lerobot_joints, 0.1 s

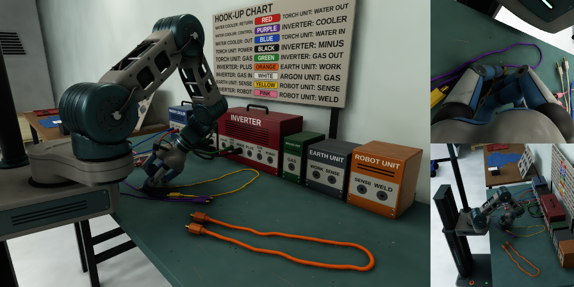R joints 61 -83 49 111 -44 47 -21, 276 97 25, -65 25 -72, 37 93 0, 4, tips 0 -11 158, -13 0 129, 0 12 157, 23 0 97. Torso joints 592. Base. Camera 88 -726 391, 45 85 -28, 88 -47 -2
{"j1.pos": 61.1, "j2.pos": -82.8, "j3.pos": 48.8, "j4.pos": 110.7, "j5.pos": -43.7, "j6.pos": 46.6, "j7.pos": -21.1, "grip.pos": 3, "thumb_x.pos": 0.0, "thumb_y.pos": -11.4, "thumb_z.pos": 157.7, "index_x.pos": -13.3, "index_y.pos": 0.0, "index_z.pos": 128.5, "middle_x.pos": 0.0, "middle_y.pos": 11.8, "middle_z.pos": 157.1, "ring_x.pos": 23.3, "ring_y.pos": 0.0, "ring_z.pos": 96.6, "t1.pos": 591.9, "forward.pos": 0.0, "left.pos": 0.0, "turn_left.pos": 0.0}

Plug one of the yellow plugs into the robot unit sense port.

{"j1.pos": 60.4, "j2.pos": -81.9, "j3.pos": 49.3, "j4.pos": 109.7, "j5.pos": -43.9, "j6.pos": 47.0, "j7.pos": -20.8, "grip.pos": 3, "thumb_x.pos": 0.0, "thumb_y.pos": -11.2, "thumb_z.pos": 157.0, "index_x.pos": -13.9, "index_y.pos": 0.0, "index_z.pos": 127.1, "middle_x.pos": 0.0, "middle_y.pos": 11.8, "middle_z.pos": 158.1, "ring_x.pos": 24.0, "ring_y.pos": 0.0, "ring_z.pos": 98.7, "t1.pos": 591.8, "forward.pos": -0.2, "left.pos": 0.0, "turn_left.pos": 0.0}
